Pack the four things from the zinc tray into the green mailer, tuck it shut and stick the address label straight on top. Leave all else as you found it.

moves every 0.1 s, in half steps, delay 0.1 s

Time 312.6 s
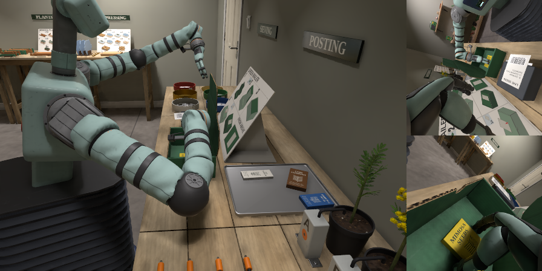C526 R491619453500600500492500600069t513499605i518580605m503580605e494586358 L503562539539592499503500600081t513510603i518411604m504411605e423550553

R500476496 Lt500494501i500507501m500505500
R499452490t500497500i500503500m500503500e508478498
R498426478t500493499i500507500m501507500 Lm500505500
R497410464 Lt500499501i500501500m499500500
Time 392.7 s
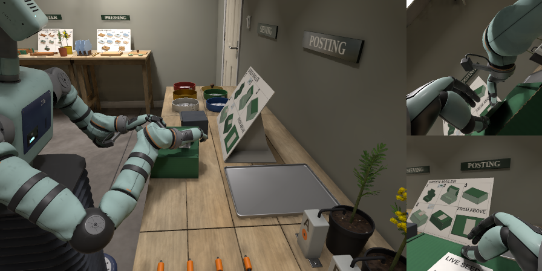C526 R497599449518563575595470502014t514526605i517552606m503552605e444602349 L465593447581559505441581500029t513485604i518444606m503444606e391626503

Lt500498500
Rt484496499 L503500499t500497500
Rt484495499
Lt499498500
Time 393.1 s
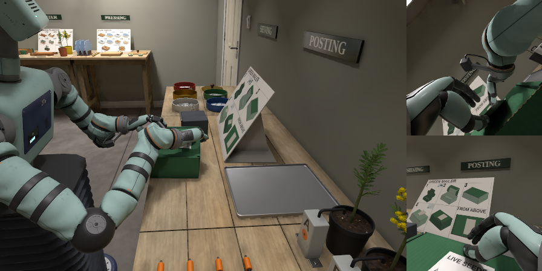C526 R497599449519563575595470502010t513529604i517552606m503552605e444603349 L466593447581559505441581500026t514483604i518444606m503444606e392626503

Rt484494499 L501498498
Rt484493499 Lt499499500
hold
Rt483492499
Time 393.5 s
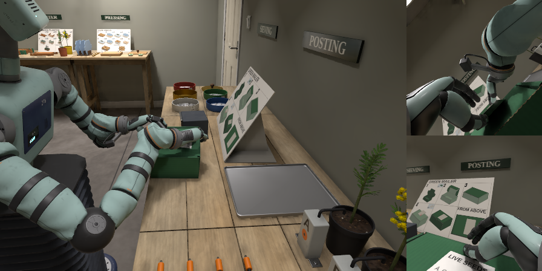C526 R497599450519563575595470502010t513529604i517552606m503552605e444603349 L466593447581559505441581500025t513481604i518444606m503444606e392626503

R502502496
R502492496t483491500
R491486488t485488500i500503500m500503500e506490489 L500500500
R467482473498500504500t488488500 L502500501
R451482465499500506500t491489499 L504500502t500500501
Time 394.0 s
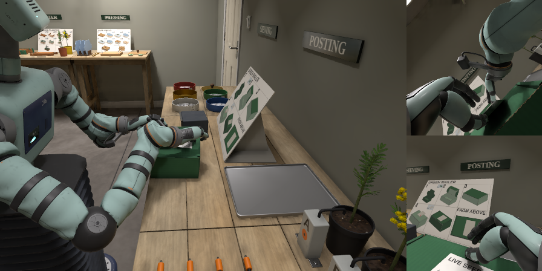C526 R497597449519564575595470502014t505526604i517553606m503553605e445602348 L467594448581559505441581500025t513481604i518444606m503444606e392626503

R445480463499500506500t495492499 L504502502
R455484474500500504500t500496500 L501502503
R477490488t512504502 L499500502
Rt514507501
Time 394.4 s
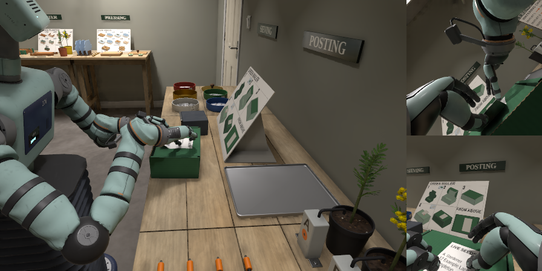C526 R486594442517565574596474501026t498516603i517555606m503555605e442603342 L468594448581559505441581500025t513481605i518444606m503444606e391626504

Rt511507501
Rt506504500
Lt499500499
Lt499501499
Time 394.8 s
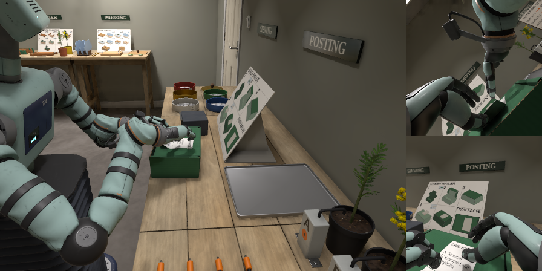C526 R486594442516565574597474502020t511522605i517555606m503555605e442603342 L468595448581559505441581500025t513481605i518444606m503444606e391626504

L496496500
L493496501
hold
hold
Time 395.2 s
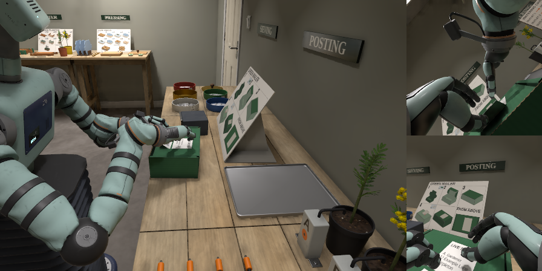C526 R486594442516565574597474502019t513523605i517555606m503555605e442603342 L467594448581559505441581500026t512482604i518444606m503444606e391626504

hold
hold
R494502515 L497496496
R492508532500502500500 L497496494
R492514532
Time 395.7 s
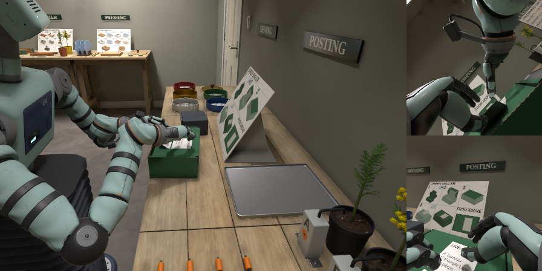C526 R485594443516565574597474502019t513523605i517555606m503555605e442603343 L467594448581559505441581500026t512482604i518444606m503444606e391626504

R493518521 L497498496t501499501
R495520509e495506504
R496516500e495504497 L498498499t502499501
R496514498e495504497 Lt502500500
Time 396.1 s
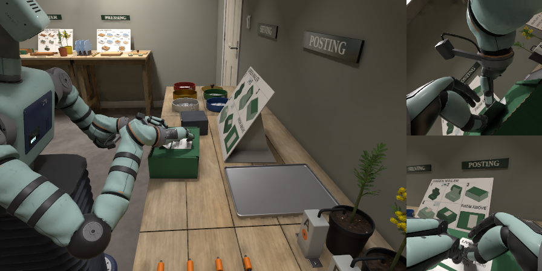C526 R485598448517565574597474501019t513523605i517555606m503555605e441606348 L467594447581559505441581500025t512482605i518444606m503444606e391626503

R498512499
Rt498499500
R500510500t497498500
Rt496498500
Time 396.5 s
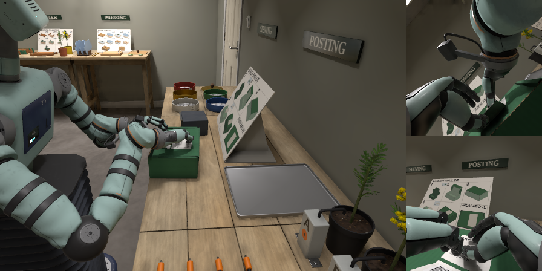C526 R484600448517564575596473501018t515525604i517555606m504556605e440606347 L467594447581559505441581500025t513482605i518444606m503444606e391626504

Rt495497500m499498500
hold
Rt494497500
Rt494496500 Lt501501500
Rt493496500m499497500 L501496498
hold
Rm498497500
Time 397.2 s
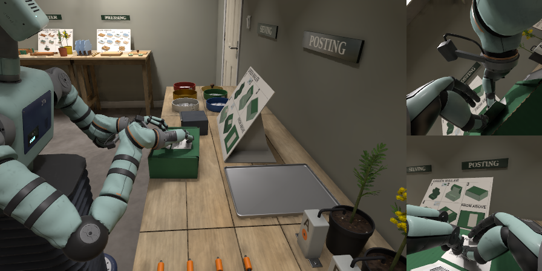C526 R484600448517564575596473501018t515525604i517555606m504556605e440607347 L467594447581559505441581500026t512483605i518444606m503444606e391626503

Rt492496501 L500498500
Lt500498500
Rt492496501 L497498501t499497500
Rt492495500 L492498498t499496500
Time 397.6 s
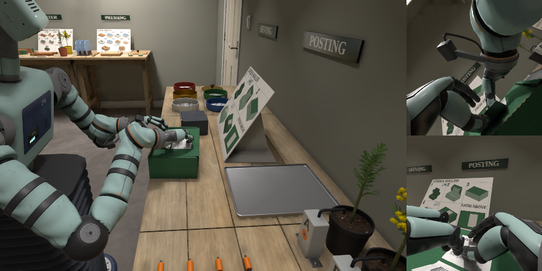C526 R484599448517564575596473501018t514525604i517555606m503556605e440607347 L467594447581559505441581500025t513482605i518444606m503444606e391626503

Rt491495500m499496500 L488496498
Rt491494500 L485496499
Rm500496500 L484494500
L484492500
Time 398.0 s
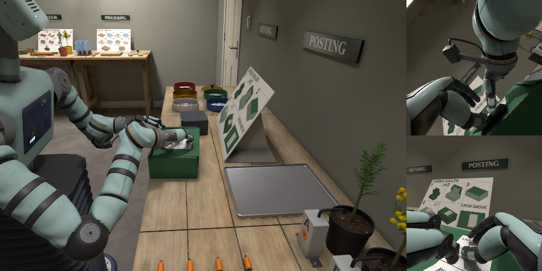C526 R484599448517564575596473501018t514525604i517555606m503555605e440607347 L464594447581559505441581500022t513479605i518444606m503444606e390627503

Rt491494500 L486486513e496496512
Rt490494500 L496478537
L509472550e447526472
L521470561500502500500e406560375
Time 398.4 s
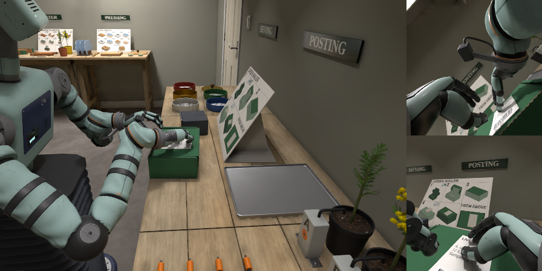C526 R484599448517564575596473500018t514524604i517555606m503555606e440606347 L463590452581559504441581501022t513478605i518444606m503444606e389626506

Rt489494500 L531470573500498500500e430546356
L540470578e504506468
L545470577e546480566
Rm499496499 L547474582e544474583
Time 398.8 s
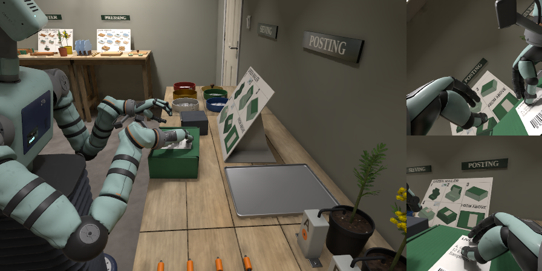C526 R484599447517564575596473500018t514524604i517555606m503555606e440607347 L470584467580560504440580500022t512478605i518444606m503444606e378633488

Rt489493500 L541478584
Rm500496498 L535482582
Rt489493499 L533486574
Rt488493499 L529490561
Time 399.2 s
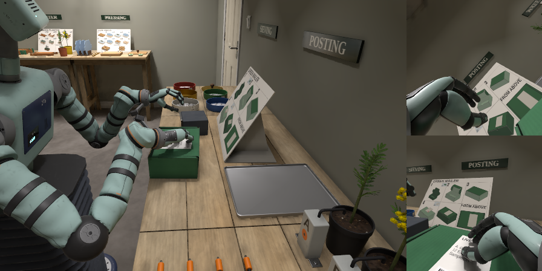C526 R484599448517564575596474501018t514524604i517555606m503554605e441606347 L479581486580559504440580500022t512478605i518444606m503444606e385627505

L521494541
Rm500498499 L508496518
L501498503501500498500
Rm500499500 L499498497
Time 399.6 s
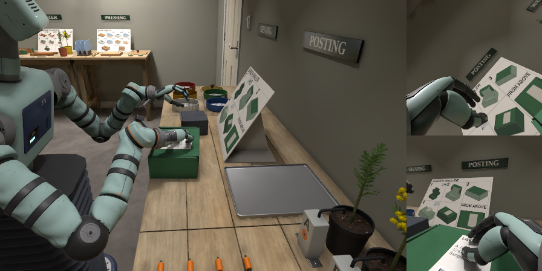C526 R484599448517564575596474501017t514524604i517555606m503554604e440606347 L483580493581559504441581500022t512478605i518444606m503444606e386624512

Rt487492500
Rt496498500i500498499m500500501
Rt499503499i500495498m500499500
Rt499505499i500495498 L501500498
Rt499506499i500496499
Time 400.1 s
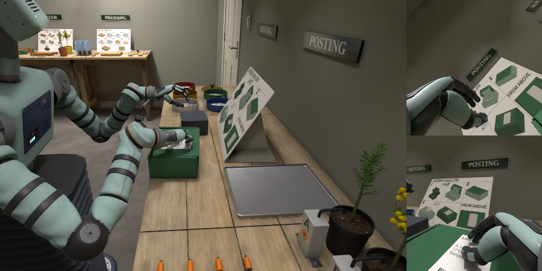C526 R484600448517564575596474501014t514526603i517552604m504554604e440607347 L483580493581559505441581500022t512478605i518444606m503444606e386624512

Rt500506499i500497499m499498500
Rt500503499i500499500
Rt499493502i500506502m499502502
R500506500
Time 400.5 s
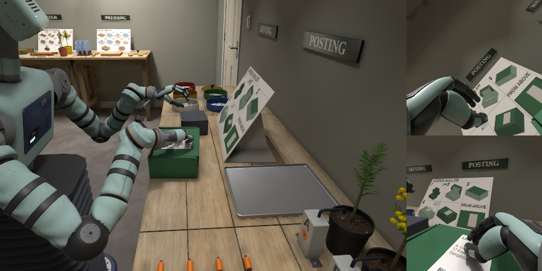C526 R484600448517564575596473501007t514531602i517549604m504553604e440607347 L483580493581559505441581500022t512478605i518444606m503444606e385624512

R500496500
R496486503t499492501i500504500m498505502
R477482508t499492501i500504500m499507501
R456484515499500502500t500496500m500503500
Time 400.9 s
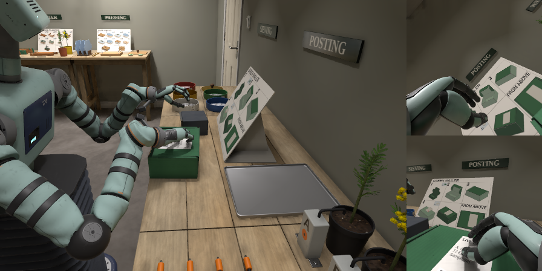C526 R484598448517565574597474501021t513523604i517556605m503557606e441606348 L483580493581559505441581500022t512478605i518444606m503444606e386624512

R445486518501500503500t500499500
R449490515501500503500e492512523
R470504509
R489516503
